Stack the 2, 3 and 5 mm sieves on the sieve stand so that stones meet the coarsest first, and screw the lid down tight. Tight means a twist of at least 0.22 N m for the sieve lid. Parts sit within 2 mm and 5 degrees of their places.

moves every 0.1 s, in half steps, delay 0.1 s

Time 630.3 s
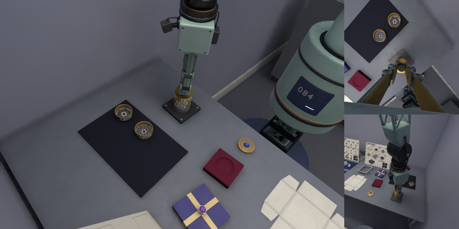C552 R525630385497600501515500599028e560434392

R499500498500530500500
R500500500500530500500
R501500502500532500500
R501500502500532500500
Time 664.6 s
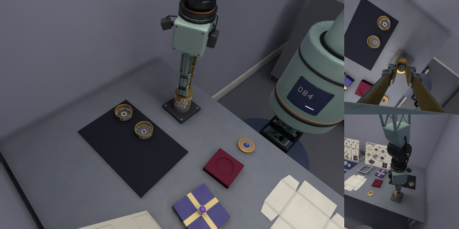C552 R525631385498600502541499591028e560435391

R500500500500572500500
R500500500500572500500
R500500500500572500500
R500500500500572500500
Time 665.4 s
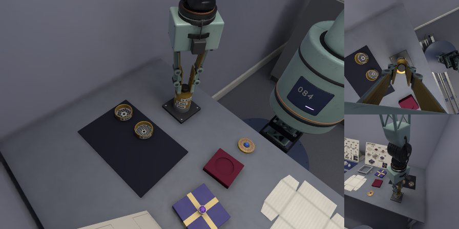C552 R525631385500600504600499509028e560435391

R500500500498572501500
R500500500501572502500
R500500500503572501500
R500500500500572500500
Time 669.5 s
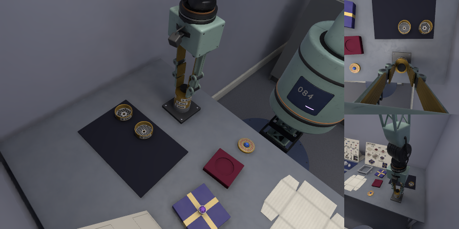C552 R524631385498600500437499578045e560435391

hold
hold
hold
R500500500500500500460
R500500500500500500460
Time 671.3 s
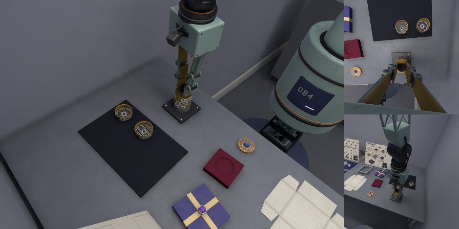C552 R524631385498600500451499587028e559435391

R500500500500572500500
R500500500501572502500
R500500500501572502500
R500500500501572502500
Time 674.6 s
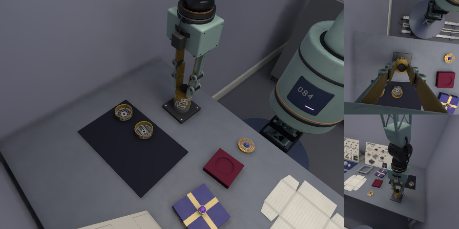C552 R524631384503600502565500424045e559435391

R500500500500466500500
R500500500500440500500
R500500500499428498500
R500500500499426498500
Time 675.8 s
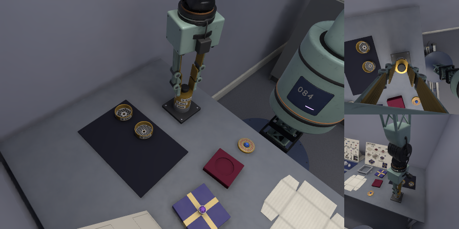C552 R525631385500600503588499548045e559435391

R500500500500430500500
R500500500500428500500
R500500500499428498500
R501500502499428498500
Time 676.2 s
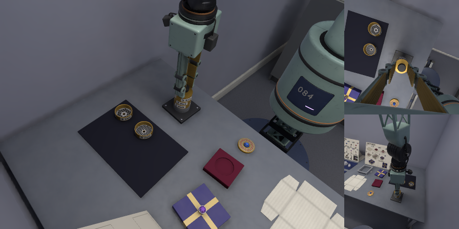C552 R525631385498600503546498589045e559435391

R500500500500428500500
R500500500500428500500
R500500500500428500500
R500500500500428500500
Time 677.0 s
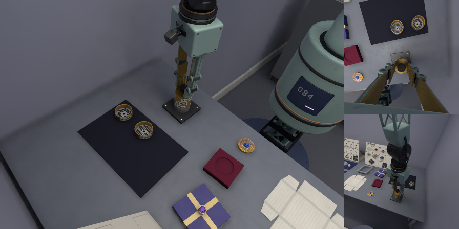C552 R524631386498600501451498587045e559435391

R500500500500470500500
hold
hold
hold
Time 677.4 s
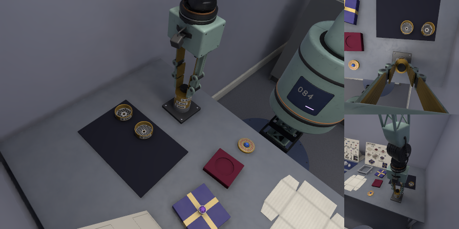C552 R524631385498600500434498575045e560435391

hold
R500500500500500500460
R500500500500500500460
R500500500500500500460
R500500500500500500470
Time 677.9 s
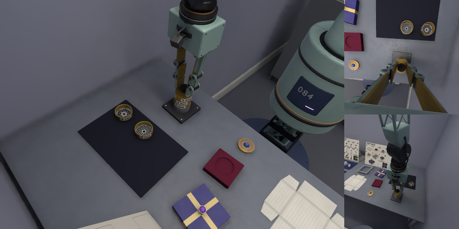C552 R524631385498600500434498576030e560435391

hold
hold
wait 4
R500500500500514500500
R500500500500542500500
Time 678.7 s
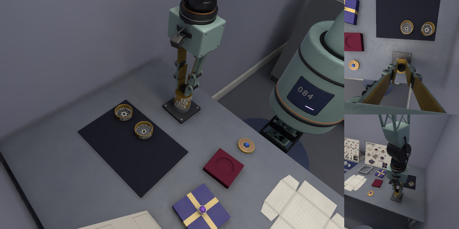C552 R524631385498600500435498576028e560435391

R500500500500564500500
R500500500500570500500
R500500500500572500500
R500500500500572500500
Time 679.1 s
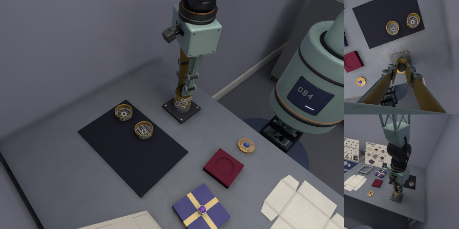C552 R524631385498600501481498598028e559435391

R500500500501572502500
R500500500501572502500
R500500500501572502500
R500500500500570500500
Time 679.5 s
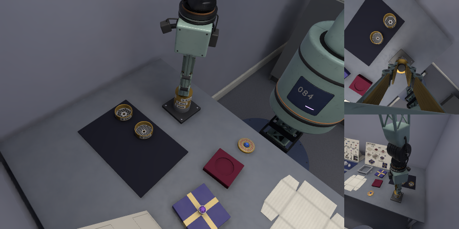C552 R525631385498600503527498596028e559435391

R500500500500572500500
R500500500500572500500
R500500500500574500500
R500500500500494500500
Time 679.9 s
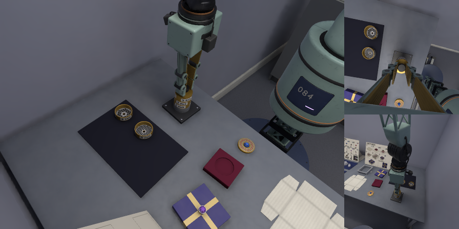C552 R525631385500600503571498570028e559435391

hold
hold
hold
hold
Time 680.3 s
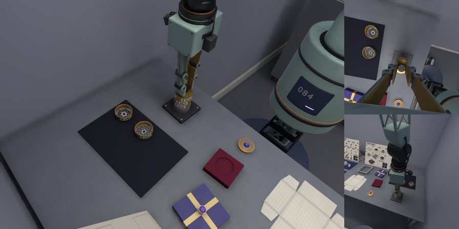C552 R525631385499600503565499576028e559435391

R500500500500500500516
hold
hold
hold
hold
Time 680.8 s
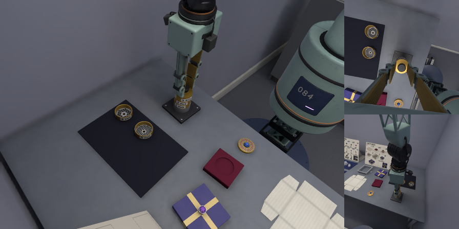C552 R525631385499600503565499576045e559435391

hold
hold
R500500500500490500500
R500500500500462500500
R500500500500438500500
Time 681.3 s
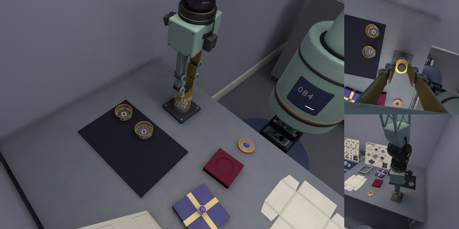C552 R525631385499600503556499583045e559435391

R500500500500428500500
R500500500500428500500
R500500500499430498500
R500500500499430498500
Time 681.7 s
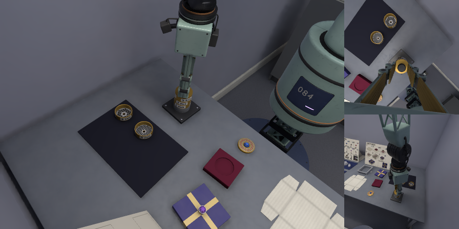C552 R524631385498600502514499599045e559435391

R500500500500430500500
R502500499500440500500
R501500502500466500500
hold
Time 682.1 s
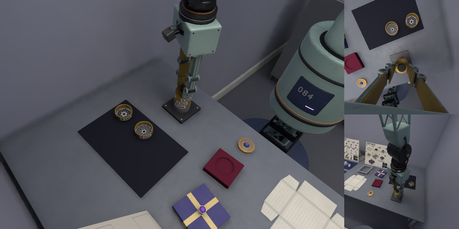C552 R524631385498600500467499594045e559435391

R500500500
hold
hold
hold
R500500500500500500460
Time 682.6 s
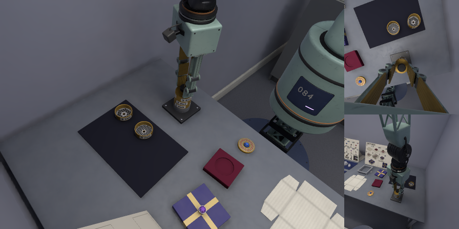C552 R524631385498600500467499594045e559435391

R500500500500500500460
R500500500500500500460
R500500500500500500467
hold
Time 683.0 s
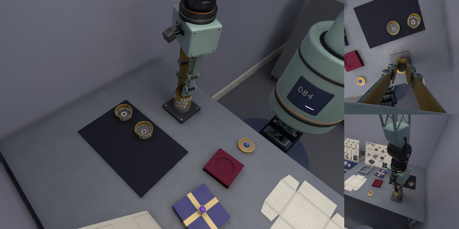C552 R524631385498600500467499594028e559435391

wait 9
R500500500500504500500
R500500500500512500500
R500500500500520500500
R500500500500496500500
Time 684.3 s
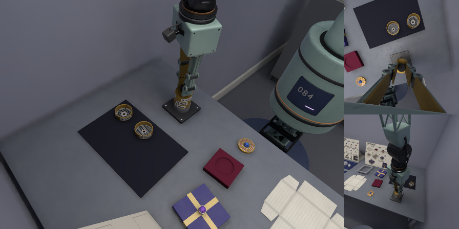C552 R524631385498600500469499595028e559435391

hold
hold
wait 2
R500500500500498500516
hold
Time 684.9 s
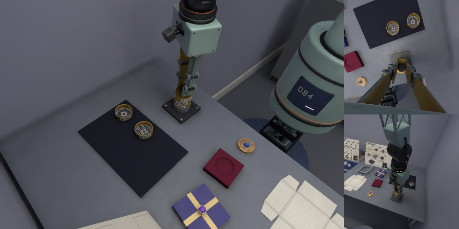C552 R524631385498600500468499595028e559435391

hold
hold
hold
hold
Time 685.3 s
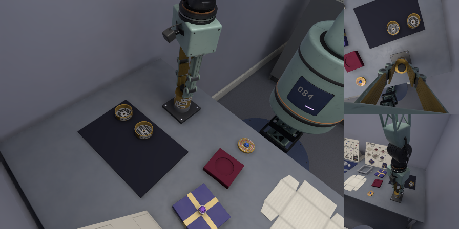C552 R524631385498600500468499595045e559435391

hold
R500484500500500500506
R500466500500500500517
R501444502
R499432503500500500514
R498424501
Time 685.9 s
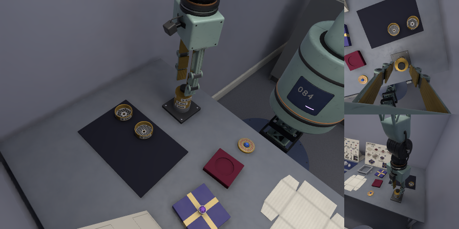C552 R524623386497600500468499595065e569428393

R499424498502500499510
R500426496
R503428498
R502440499499500498500
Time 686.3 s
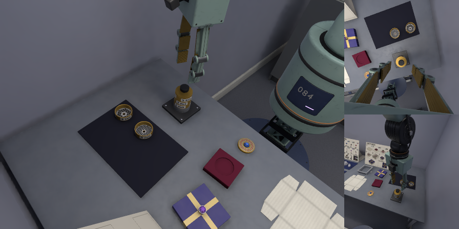C552 R524609385497600501468498595080e579421395

R497458499
R497480499
hold
hold
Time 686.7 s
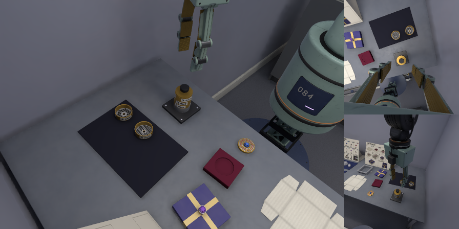C552 R524599385497600500468499595080e588416397

hold
hold
hold
hold
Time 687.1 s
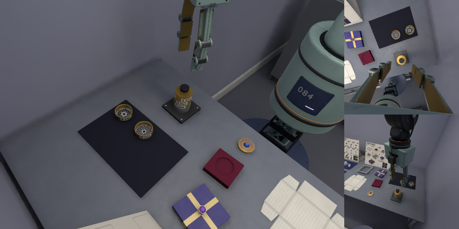C552 R524599385498600500468499595080e587416396

hold
hold
hold
hold
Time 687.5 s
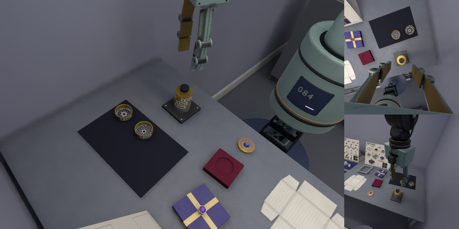C552 R524599385498600500468499595080e587416396

hold
hold
hold
hold
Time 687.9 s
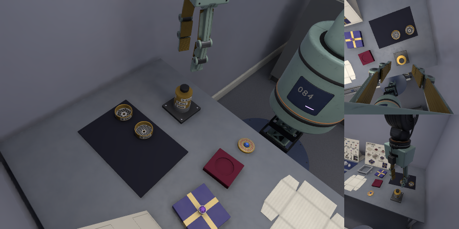C552 R524599385498600500468499595080e587416396

done
